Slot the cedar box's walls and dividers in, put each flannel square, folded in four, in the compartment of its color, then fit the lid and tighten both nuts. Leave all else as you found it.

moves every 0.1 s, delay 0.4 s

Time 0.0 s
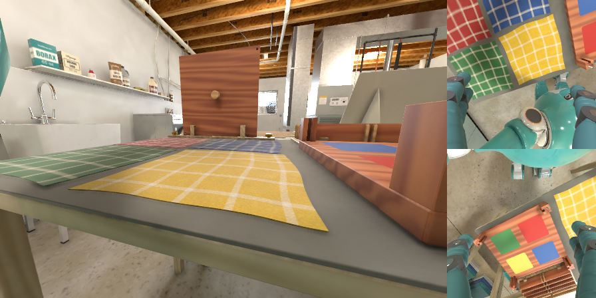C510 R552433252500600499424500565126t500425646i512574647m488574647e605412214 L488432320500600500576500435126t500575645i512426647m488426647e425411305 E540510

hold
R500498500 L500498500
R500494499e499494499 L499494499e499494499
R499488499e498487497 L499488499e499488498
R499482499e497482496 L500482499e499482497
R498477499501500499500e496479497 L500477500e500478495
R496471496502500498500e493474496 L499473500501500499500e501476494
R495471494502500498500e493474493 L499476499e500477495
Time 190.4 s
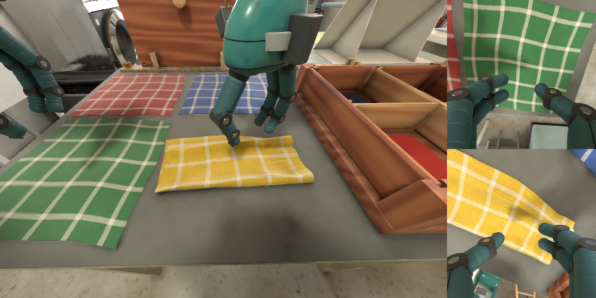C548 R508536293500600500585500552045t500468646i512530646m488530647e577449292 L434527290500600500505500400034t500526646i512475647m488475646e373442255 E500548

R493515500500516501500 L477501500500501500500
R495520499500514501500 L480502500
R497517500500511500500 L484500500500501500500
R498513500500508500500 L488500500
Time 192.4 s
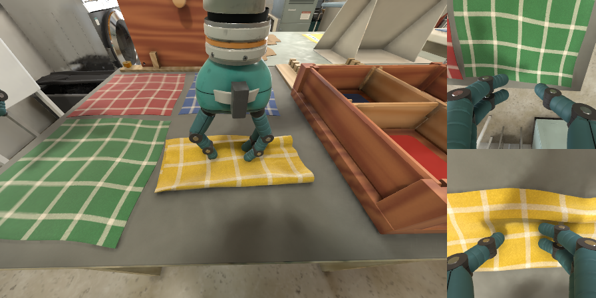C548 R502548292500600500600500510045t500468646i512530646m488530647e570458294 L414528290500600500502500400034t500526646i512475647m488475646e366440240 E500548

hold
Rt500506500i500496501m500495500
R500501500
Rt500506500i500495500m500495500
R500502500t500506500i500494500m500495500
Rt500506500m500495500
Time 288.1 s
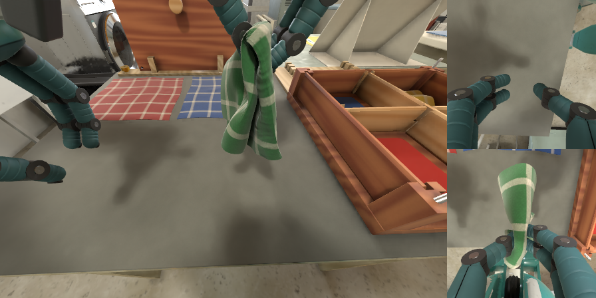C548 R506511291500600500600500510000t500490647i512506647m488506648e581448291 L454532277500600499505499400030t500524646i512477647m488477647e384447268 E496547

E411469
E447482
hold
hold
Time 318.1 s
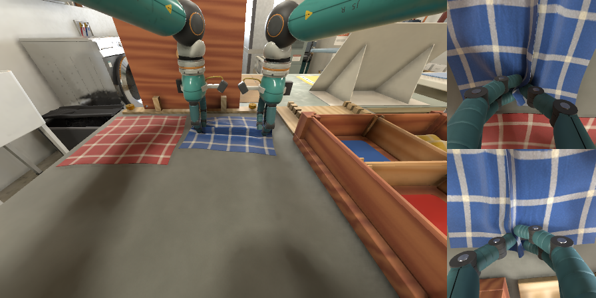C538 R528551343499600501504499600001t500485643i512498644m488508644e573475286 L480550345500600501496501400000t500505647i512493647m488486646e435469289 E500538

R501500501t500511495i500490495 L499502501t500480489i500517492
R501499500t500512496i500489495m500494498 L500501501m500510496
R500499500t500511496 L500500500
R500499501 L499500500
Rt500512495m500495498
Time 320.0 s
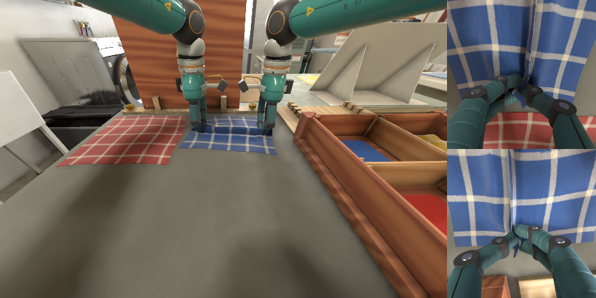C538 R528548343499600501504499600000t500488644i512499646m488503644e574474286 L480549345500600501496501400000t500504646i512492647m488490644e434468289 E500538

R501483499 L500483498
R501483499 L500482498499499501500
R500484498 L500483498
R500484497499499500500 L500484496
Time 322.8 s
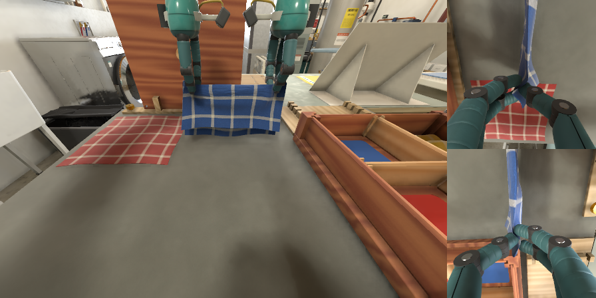C538 R528518337499600500498500600000t500488644i512499646m488503644e581458285 L480518337499600499502499400000t500504646i512492647m488490644e425449288 E500538

hold
hold
hold
hold
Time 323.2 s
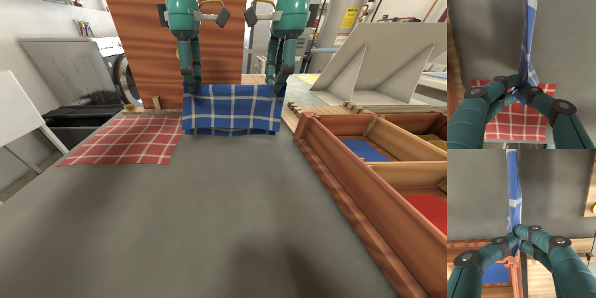C538 R528518337499600500498500600000t500488644i512499646m488503644e581458285 L480518337499600499502499400000t500504646i512492647m488490644e425449288 E500538

hold
hold
hold
hold
hold
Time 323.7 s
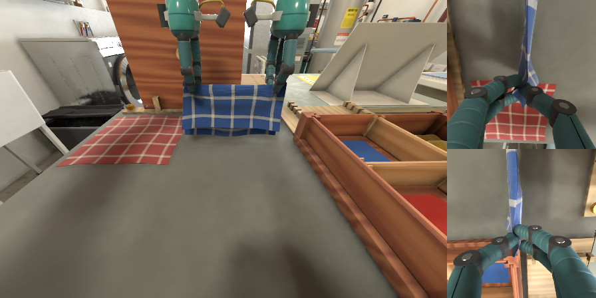C538 R528518337499600500498500600000t500488644i512499646m488503644e581458285 L480518337499600499502499400000t500504646i512492647m488490644e425449288 E500538

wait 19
R500503496 L500503496
R500506492 L501505491
R500508487 L501508487
R500509484 L500509484
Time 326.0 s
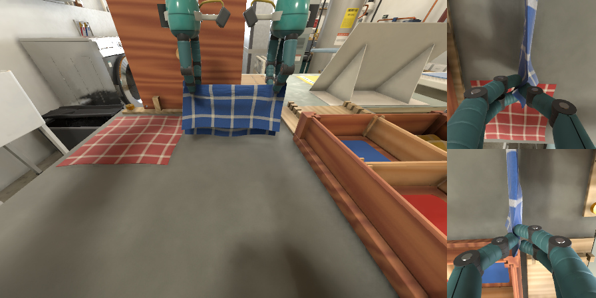C538 R528518337499600500498500600000t500488644i512499646m488503644e581458285 L480518337499600499502499400000t500504646i512492647m488490644e425449288 E500538

R500510482 L500510483
R500510482 L501511483
R500510483 L501510483
R500511483 L501510482
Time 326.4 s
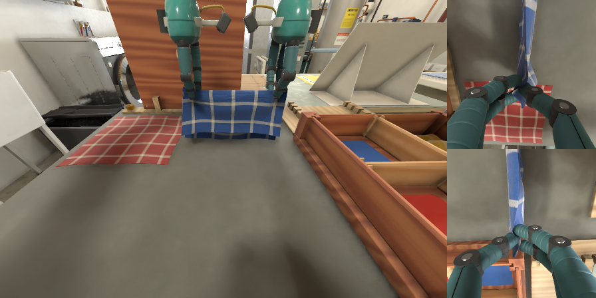C538 R528521332500600500498500600000t500488644i512499646m488503644e584459284 L480522331499600499502499400000t500504646i512492647m488490644e422450287 E500538

R500510483 L500510483
R500510483 L499511484
R500510483 L500511483
R500511483 L501511482e495500499
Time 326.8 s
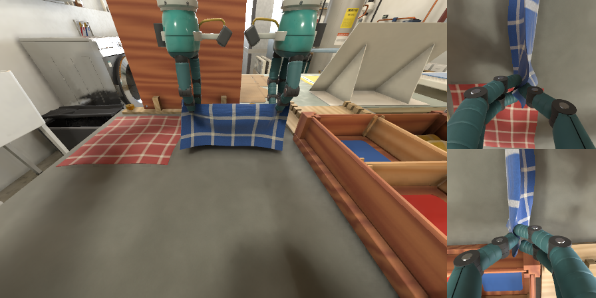C538 R528526324500600500498500600000t500488644i512499646m488503644e589461282 L481526324499600499502499400000t500504646i512492647m488490644e418451287 E500538

R500511483 L500510483
R500511483 L500510483
R501510484 L500510483
R501511484 L500511483
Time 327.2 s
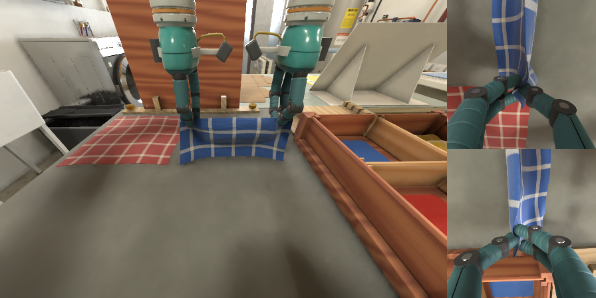C538 R527530317500600500498500600000t500488644i512499646m488503644e592464281 L481531316499600499502499400000t500504646i512492647m488491644e416452286 E500538

R501511484 L500511483
R500511484 L500511483
R500511483 L501511483
R500511482499500500500 L501511483
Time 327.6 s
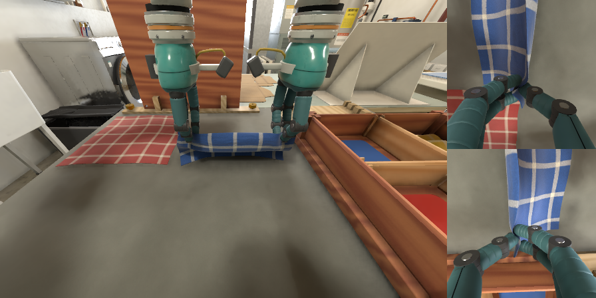C538 R528535309499600500498500600000t500488644i512499646m488503644e595466279 L481535309499600499502499400000t500504646i512492647m488491644e414453286 E500538

R501510483 L501511483499500500500
R502511484499500500500 L500511484
R501512484498500500500 L500511483498500500500
R500511484 L501511483
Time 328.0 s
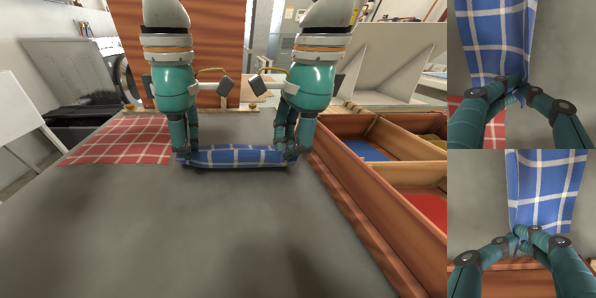C538 R528540302500600499498501600000t500488644i512499646m488503644e597469278 L481540301499600499502499400000t500504646i512492647m488491644e413456285 E500538

R500510485499500500500 L501510485
R500509487499500500500 L501508487499500499500
R500506490 L500506490
R500504492 L499505492499500500500
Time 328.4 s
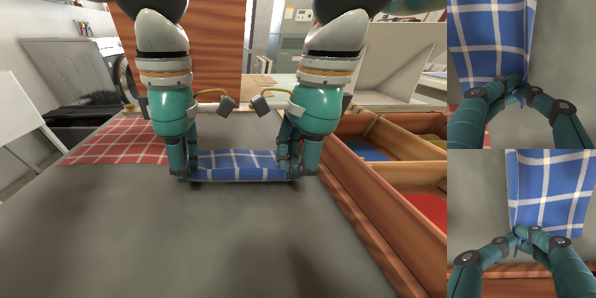C538 R528545295500600497498503600000t500488644i512499646m488503644e598472276 L481545294499600497502497400000t500504646i512492647m488491644e413459285 E500538

R500502496
hold
L500500500
hold
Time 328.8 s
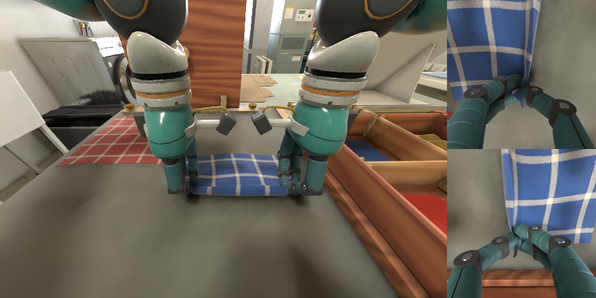C538 R528548290500600497498503600000t500488644i512499646m488503644e599473276 L481548289500600496502496400000t500504646i512492647m488491644e412461285 E500538

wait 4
Rt500508496i500495496m500499499 Lt500487492i500512494m500502499
Rt500498500i500509500m500510502 Lt500503497i500498498m500495501
Rt500490502i500517501m500518503 Lt500517499i500487499m500488502
Rt500487502i500520501m500518502 Lt500520500i500485500m500487502
Rt500490502i500518501m500512501 Lt500517501i500487501
Ri500511501 Lt500507500i500494500
Li500498500
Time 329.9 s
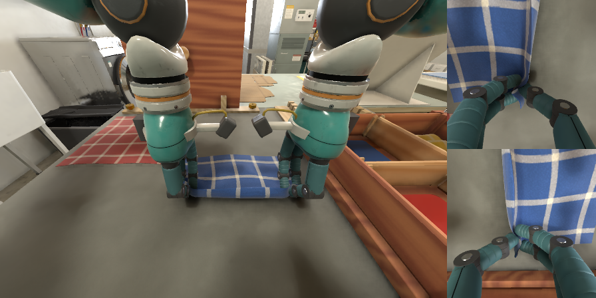C538 R528548290500600496498504600001t500488643i512503645m488508645e599474276 L481548289500600495502495400000t500506644i512491646m488488645e412461285 E500538

Ri500501500
hold
hold
R500502500 L500501500
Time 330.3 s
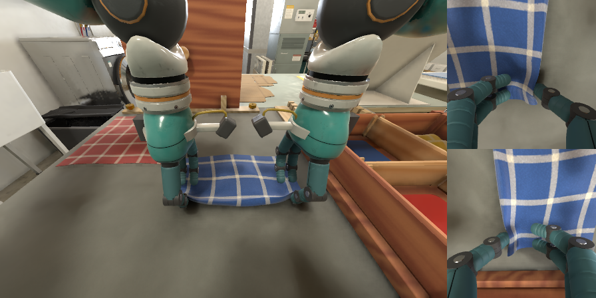C538 R528548290500600496498504600029t500476646i512522647m488522646e599474276 L481548289500600495502495400030t500524645i512477647m488477646e412461285 E500538

R500503500 L500503500
R500503500 L500504500
R500503500 L500503500
L500502500
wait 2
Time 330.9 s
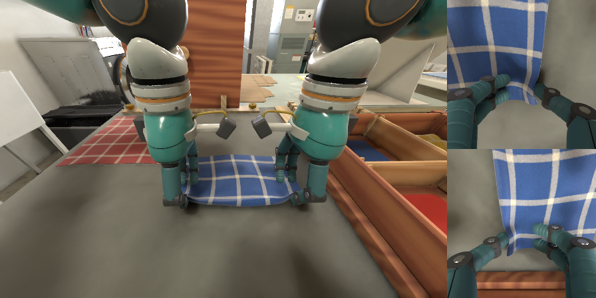C538 R528549290500600496498504600030t500476646i512522646m488523646e599474275 L481549289500600495502495400030t500524645i512477647m488477646e412461285 E500538

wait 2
R500501500 Lm500500501
R501501498 L500501498
R501501496 L500501496
R500501494 L500501494
R500501493 L500501494m500501500
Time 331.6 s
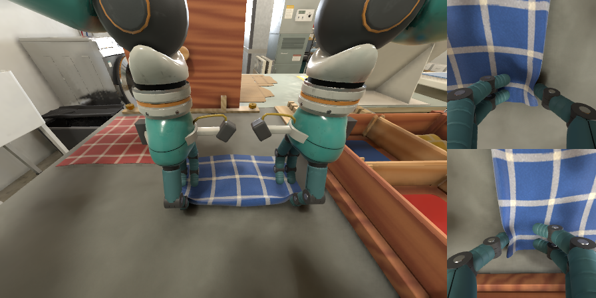C538 R528549290500600496498504600030t500476646i512522646m488523646e599475275 L481550289500600495502495400030t500524645i512477647m488477646e412462285 E500538

R500501494 L500500493m500502500
R500500494 L500501493
R500500494m500499501 L500501494500500500500
R500501494m500498501 L500500494
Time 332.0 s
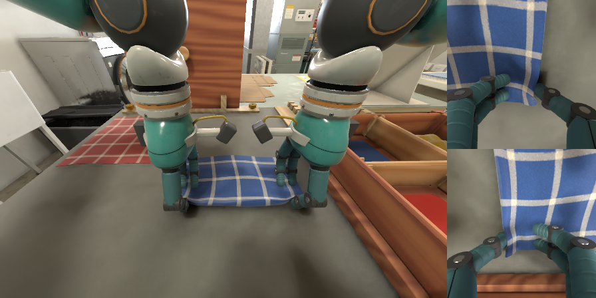C538 R528550288500600497498503600030t500476646i512523646m488524646e599475275 L481550287500600496502496400031t500524645i512477647m488476647e412462285 E500538

R500500494 L500500493
R501501493m500497500 L500500494m500502499
R500501493 L500500495
R500500494 L500500494
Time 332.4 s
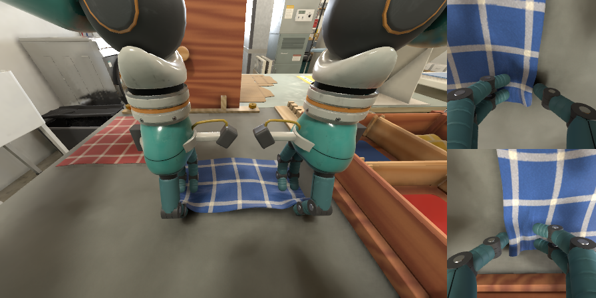C538 R528549285500600497498503600031t500476646i512523646m488524647e600475275 L481550284500600496502496400030t500524645i512477647m488476647e412462285 E500538

R500500496m500497499 L500500496
Lm500499500
hold
hold
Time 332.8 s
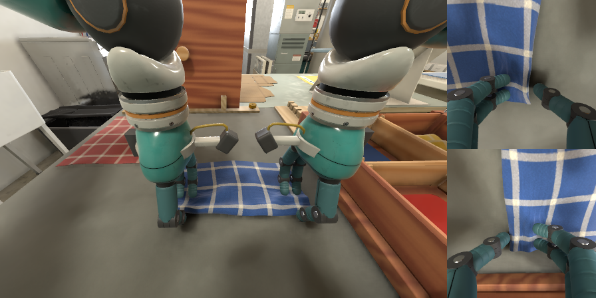C538 R528549283500600497498503600031t500476646i512523646m488524647e600475274 L481550282500600496502496400030t500524645i512477647m488478646e412462285 E500538

R500500499 L500500499
R500501497m500501500 L500500496
R500501495 L500501494
R500501494 L500501493
R500501494m500501500 L500501493
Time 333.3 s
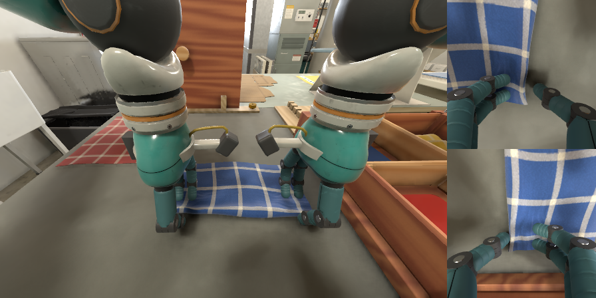C538 R528549282500600496498504600029t500476646i512523646m488521646e601475274 L481550281500600496502496400030t500524645i512477647m488477646e412462285 E500538

R500500494 L500501493
R500500495 L501500494
Rm500499500 L500500496
hold
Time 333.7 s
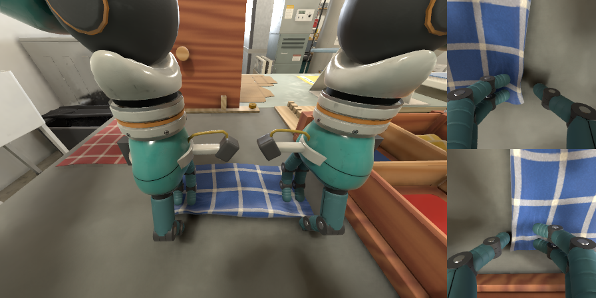C538 R528550280500600497498503600030t500476646i512523646m488523647e601476274 L481550278500600496502496400030t500524645i512477647m488477646e412463285 E500538

L500501500
Lm500501501
R500498500m500498500 L500498500
R501493499500501500500 L500491499501500500500
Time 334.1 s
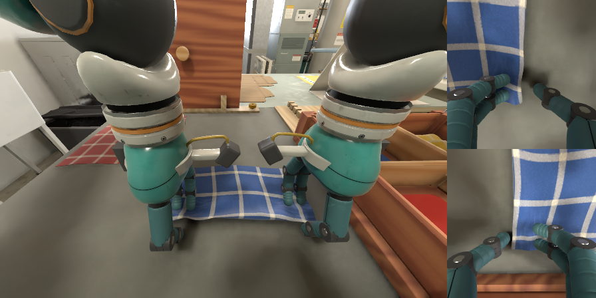C538 R528549278500600497498503600031t500476646i512523646m488524647e601476274 L481550277500600496502496400030t500524645i512477647m488477646e412463285 E500538

R500486500502502500500m500499500 L499483500502500500500
R499480501503503500500 L494477503503500500500
R497479500502506500500m500501500 L487476506m500500499
R495484499501510500500 L479481511501500500500
R493489500500513500500 L474487514
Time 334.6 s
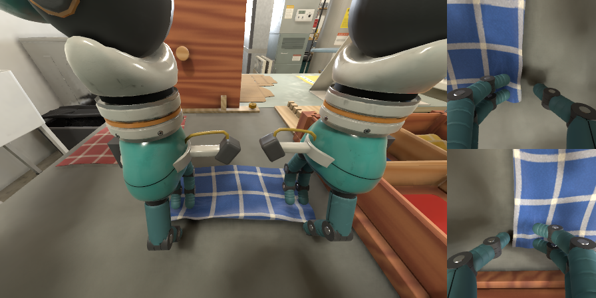C538 R528546278499600498500502600030t500476646i512523646m488522647e601474274 L481546277500600497502497400030t500524645i512477647m488477647e412460285 E500538

R492492500500514500500 L474489515
R492492500500514500500 L474488516
R492492499500514500500 L474488515
R492492499500514500500 L474489514e480487485
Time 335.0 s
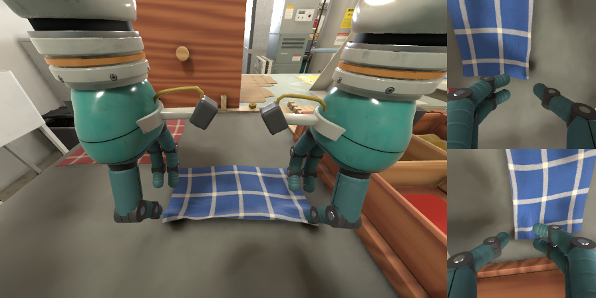C538 R526539278499600500514500599030t500476646i512523646m488523647e600471275 L473538281500600500502500400030t500524645i512477647m488477646e402453281 E500538

R491492500500514500500 L473489515
R492492500500514500500 L474489515
R493493500499512500500 L477490514
R494494500500510500500 L481491511
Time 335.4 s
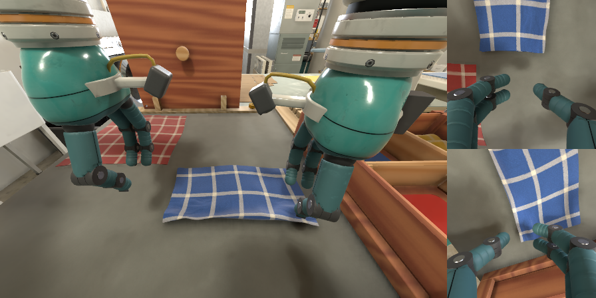C538 R523535278499600500535500594030t500476646i512523646m488523647e597471277 L461532287500600500502500400030t500524645i512477647m488477646e392448274 E500538

R496495500500508500500 L486493508
R497497500500505500500 L490496506
hold
R500500500500501500500 L499500501
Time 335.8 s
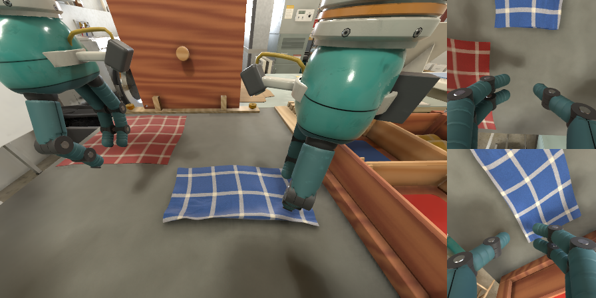C538 R520532278499600500552500586030t500476646i512523646m488523647e594471279 L451528293500600500502500400030t500524645i512477647m488477646e385445268 E500538

hold
hold
R498502500500504500500t500494500i500507500m500506500
R495503500500508500500t500485500i500515500m500515500
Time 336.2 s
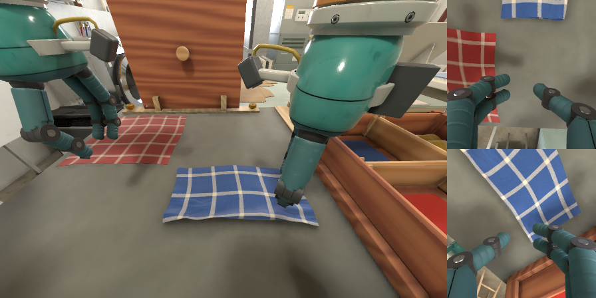C538 R519531278499600500556500583030t500476646i512523646m488523647e594470279 L449527295500600499502499400030t500524645i512477647m488477646e383444267 E500538

R491505501500513500500t500478500i500522500m500522500
R489506502500516500500t500476500i500524500m500524500
R489506502500517500500
R489506502500518500500
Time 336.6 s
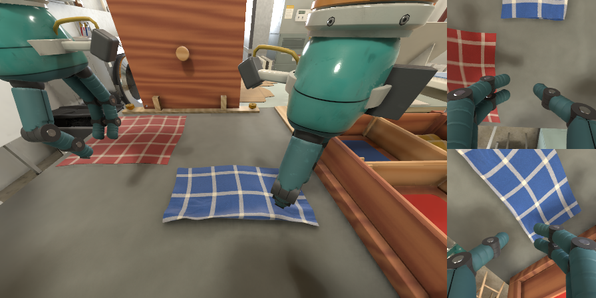C538 R518532278499600500561500579042t500469646i512529647m488529647e593471280 L449527295500600500502500400030t500524645i512477647m488477646e384444267 E500538

R489506501500518500500
R489506500500517500500
R488506501500518500500
R488507501500518500500
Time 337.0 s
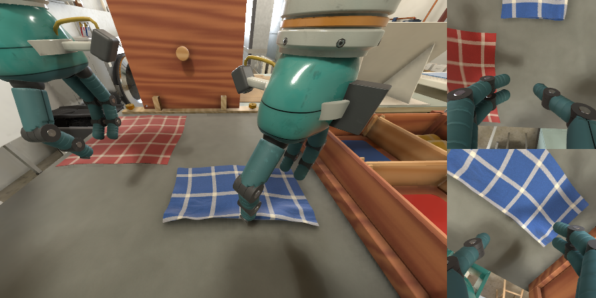C538 R513535279499600500579500561088t500446646i512552647m488552647e588475281 L449527295500600500502500400030t500524645i512477647m488477646e384444267 E500538

R490508501500517500500
R491510501500517500500
R493513501501514500500
R496517500501511500500
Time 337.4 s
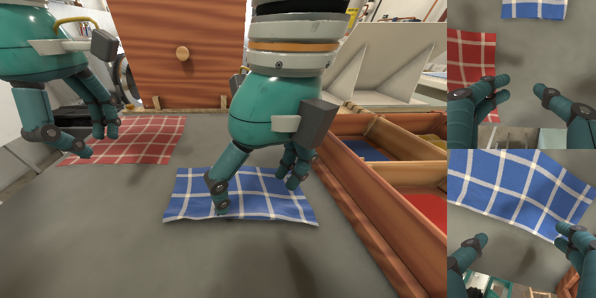C538 R508537279500600500593500537090t500446646i512552647m488553647e583478282 L449527295500600500502500400030t500524645i512477647m488477646e384444267 E500538

R498517500500509500500
R499515501500507499500
R499512501500505499500
R499509500500503500500
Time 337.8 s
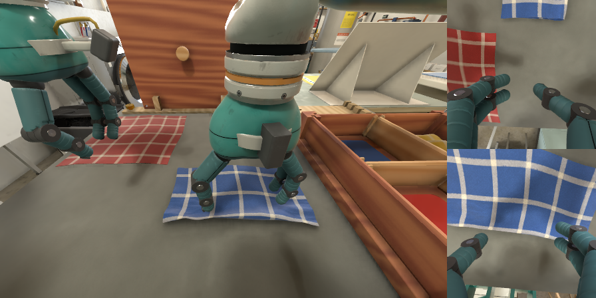C538 R505543280500600501599500516090t500446646i512552647m488553647e580483282 L449527295500600500502500400030t500524645i512477647m488477646e384444267 E500538

hold
R500501500500501500500
hold
hold
